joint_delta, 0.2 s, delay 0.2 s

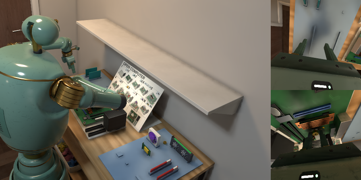R joints 71 10 -94 113 86 -134 -14, 402 -6 63, 45 -13 -88, 29 96 0, 24. L joints 57 61 -47 112 105 -112 65, 487 325 147, 20 -4 -98, -23 -97 0, 60. Torso joints 299. Base. Camera -404 -942 964, 68 51 -53, 66 -75 11

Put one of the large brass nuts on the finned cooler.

R502490497495506496509500 L499500500500500501499500 B500500500
